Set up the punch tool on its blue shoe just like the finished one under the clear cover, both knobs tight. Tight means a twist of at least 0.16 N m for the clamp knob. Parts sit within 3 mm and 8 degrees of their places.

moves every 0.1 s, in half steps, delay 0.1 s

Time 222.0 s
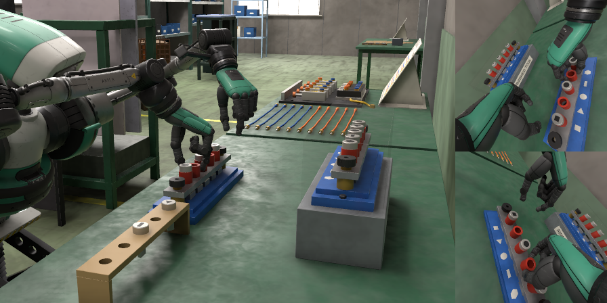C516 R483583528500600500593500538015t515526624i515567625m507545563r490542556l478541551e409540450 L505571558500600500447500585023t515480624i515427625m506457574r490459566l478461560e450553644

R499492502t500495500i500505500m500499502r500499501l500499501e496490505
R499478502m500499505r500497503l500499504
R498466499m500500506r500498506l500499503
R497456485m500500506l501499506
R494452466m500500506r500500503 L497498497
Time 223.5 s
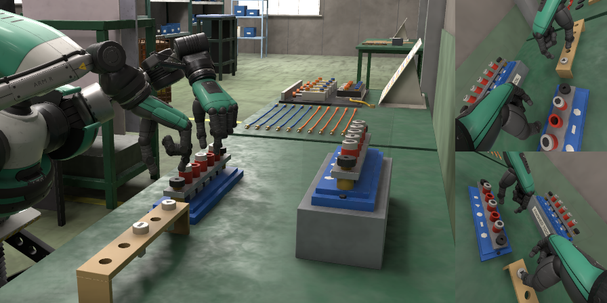C516 R474571480501600500593499538022t515521624i515573625m507544574r490540566l479539560e384549431 L492573523500600500447500585023t515480624i515427625m506457574r490459566l478461560e457545625

R481500401 L463506404e507480420
R480500400 L463506404e504486420
R480500400 L463506404e499486413
R482498404 L463506404e494488414
R483500418 L466506409e491494414
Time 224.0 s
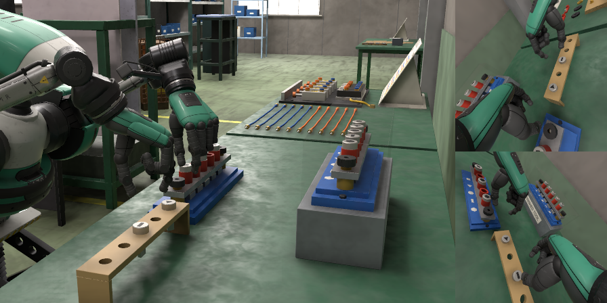C516 R469571453501600500593500538022t515521624i515573625m507544574r490540566l479539560e373556426 L482575496500600500447500585023t515480624i515427625m506457574r490459566l478461560e458541603

R487500434 L470506417e488498424
R492500457 L476510438e489500441
R493498474 L483514457e492502460
R497498487 L491516479
R500498497500500500500 L497518495499500502500
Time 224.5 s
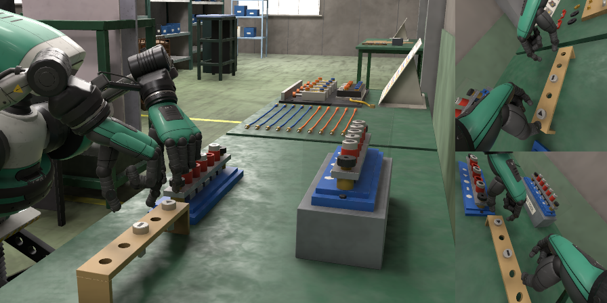C516 R466571439500600500593500538022t515521624i515573625m507544574r490540566l479539560e369559425 L476578478500600500447500585023t515480624i515427625m506457574r490459566l478461560e456540584

hold
hold
hold
hold
hold
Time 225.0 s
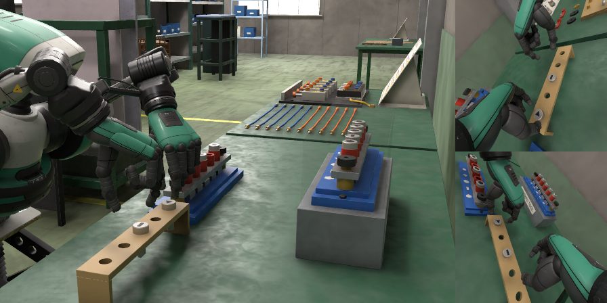C516 R466571439500600500593500538022t515521624i515573625m507544574r490540566l479539560e369559425 L475580478500600500447500585023t515480624i515427625m506457574r490459566l478461560e456541584

R500500500 L500500500
hold
L500500500
R500500500
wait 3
L500512500501500498500t500498500i500501500
L500524500t501493499i501505499m500500499r500500499l501499499
L500526500t500495500i500504500m500499500r500500501l501500500
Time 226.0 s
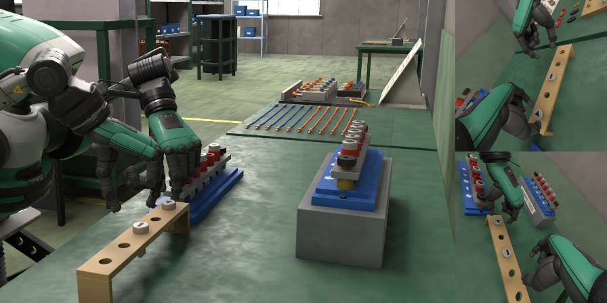C516 R466571439500600500593500538022t515521624i515573625m507544574r490540566l479539560e369559425 L476582478500600500447500585022t515479624i515427625m506457574r490459566l478461560e456541584

L500520500t500496500i500508500
L500516500t499497501i500507501
L500510500t500497500i500503500
Lt500496500i500499500
L499502502t500495499i500504499r500500499
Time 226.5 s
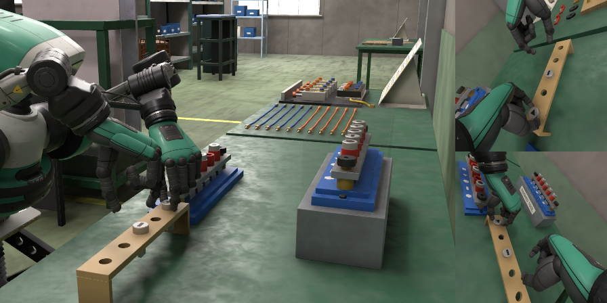C516 R466571439500600500593500538022t515521624i515573625m507544574r490540566l479539560e369559425 L476586478501600500447500585013t515473625i515434625m506456574r490460566l479461560e457543584

Lt501489497i502512497m500500497r500500497l500500498
L500500500t502484495i503518495l500500497
L500488500m500500497r500500497l501500497
R499500502 L499470502t501484495i502517494m500500497r500500497l501499497
R498502512 L499440502m500500497r500500497e487478494
R498508527 L497422503m500500497r500500497l500500498e482472493
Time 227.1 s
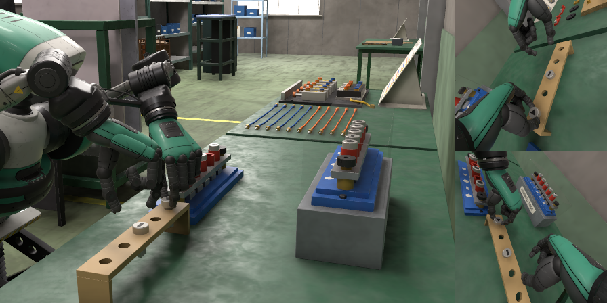C516 R466571439500600500593500538022t515521624i515573625m507544574r490540566l479539560e369559425 L476584478500600500447500585010t515471624i516436625m506456570r490460563l479461556e457542584

R498514546 L501422514i503516495m500500497r500500497l500500498e486474501
R498520556 L506432531e492478519
R500524550 L514448558t502483495m500500497r500499497l500499498e501484548
R500522537 L519462581e508490572
R500518521 L520474595m500500497l500499498e510498584
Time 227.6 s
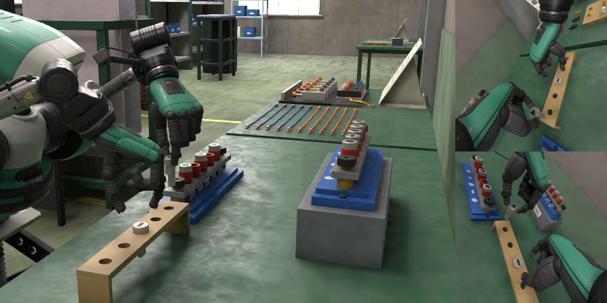C516 R466576449500600500593500538022t515521624i515573625m507544574r490540566l479539560e369560424 L477566485501600500447500585010t515471624i516436625m506456566r490460559l479460553e454536588

R499516507502500501500 L519484599e509504586
L520490600m500499498r499499499l500499499e506510586
L522494599e501514587
R499500502 L522498599e496518586
L522498599t503484495r500499499e492520582
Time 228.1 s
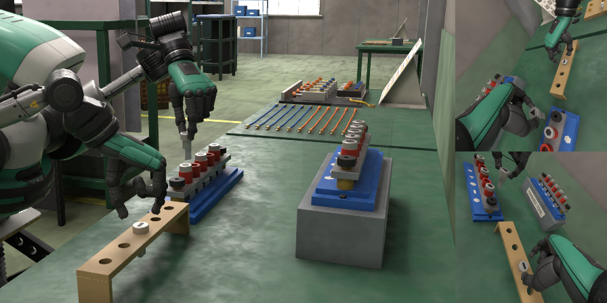C516 R466579452500600500593500538022t515521624i515573625m507544574r490540566l479539560e368561424 L483562511501600500447501585011t515471624i516436625m506455563r490458557l478459551e456538612

L519496599e487520578
L519498599
L520500595
L519508586
L514518567
